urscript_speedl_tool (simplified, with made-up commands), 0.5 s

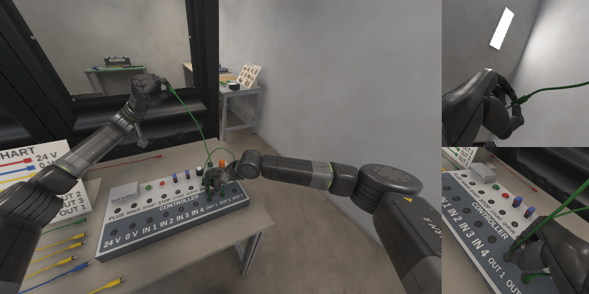R -44 492 347, -25 94 -21, -74 -5 67, 0, tips 16 38 125, 16 54 126, 6 45 63, -10 43 56, -22 42 51. L -148 118 461, 84 -29 45, -9 76 64, 0, tips 18 -35 106, 19 -56 108, 6 -45 63, -10 -43 56, -22 -41 51. Base. Head 0 34. Camera 1382, 0 61 79, 100 0 0

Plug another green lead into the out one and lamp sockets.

right: speedl(in_tool([0.000, 0.009, -0.080, 0.02, 0.00, -0.01]), a=5)
right: rq_move(217)
right: set_thumb([-0.001, -0.053, 0.009])
right: set_index([-0.007, 0.056, 0.008])
right: set_middle([0.000, -0.003, 0.020])
right: set_ring([0.001, -0.003, 0.018])
right: set_little([0.002, -0.004, 0.014])
left: speedl(in_tool([0.018, 0.022, 0.009, -0.14, 0.17, -0.15]), a=5)
left: rq_move(255)
left: set_thumb([0.000, 0.000, 0.000])
left: set_index([0.000, 0.000, 0.000])
left: set_middle([0.000, 0.000, 0.000])
left: set_ring([0.000, 0.000, 0.000])
left: set_little([0.000, 0.000, 0.000])
set_base([0.000, 0.000, 0.000])
set_head([0.00, 0.00])
